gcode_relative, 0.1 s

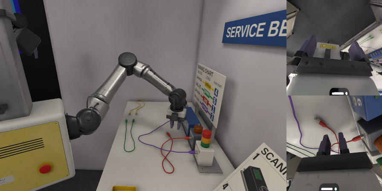R -35 -676 949, 3 -4 -100, -79 -61 0, 25. L 448 -9 1310, 0 0 -100, 0 -100 0, 94. Base. Camera -613 -159 1401, 83 -45 -34, -48 -88 0

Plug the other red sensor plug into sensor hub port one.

T1 G91 G1 X7.4 Y1.3 Z-1.3 A0.4 B0.6 C6.6 S25.5
